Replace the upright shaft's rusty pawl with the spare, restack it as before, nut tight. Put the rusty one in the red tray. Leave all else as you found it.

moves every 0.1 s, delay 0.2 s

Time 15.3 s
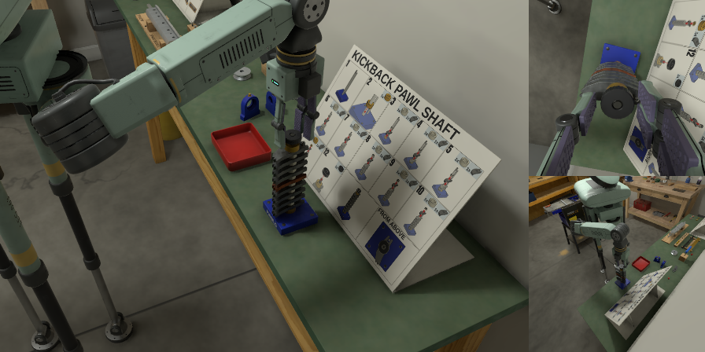C542 R510638431500600500585500553044e437601383

R500500500500560500500e501502499
R500500500500559500500e500500500
R500500500500559500500e500500500
R500500500500561500500e500500500
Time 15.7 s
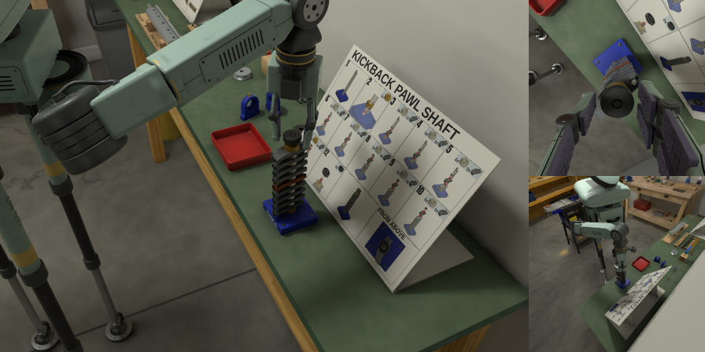C542 R510638431500600500594500467044e437601383

R500500500500560500500e500500500
R500500500500560500500e500501500
R500500500500560500500e500500500
R500500500500560500500e501501500
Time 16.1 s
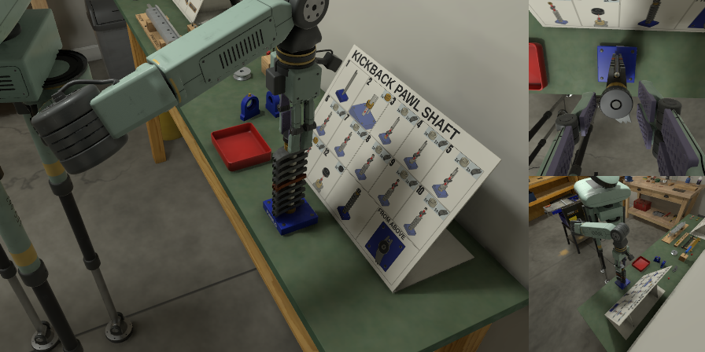C542 R510638431500600500534500406044e437601383

R500500500500560500500e500500500
R500500500500561500500e499499500
R500500500500560500500e501501499
R500500500500559500500e500500500
